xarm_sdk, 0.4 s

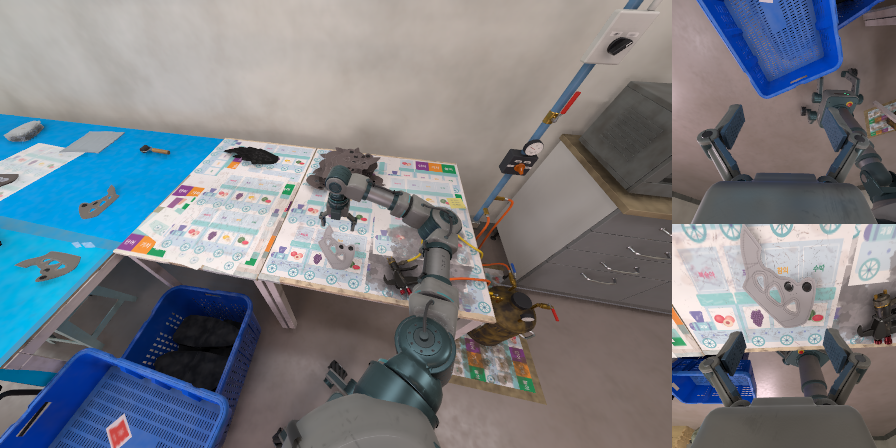R 458 -452 914, 0 0 -100, -87 -50 0, 96. L 446 447 1001, 0 0 -100, 0 -100 0, 96. Base. Head -48 50. Camera 115 -57 1556, 43 -48 -77, -74 -67 0
right.set_servo_cartesian([458.4, -451.7, 914.5, 180.0, -0.1, -60.0])
right.set_gripper_position(847)
left.set_servo_cartesian([445.6, 446.6, 1000.6, 180.0, 0.1, 0.0])
left.set_gripper_position(850)
base.move(0.0, 0.0, 0.0)
head.move(-47.9, 50.0)

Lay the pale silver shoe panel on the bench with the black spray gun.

finish()
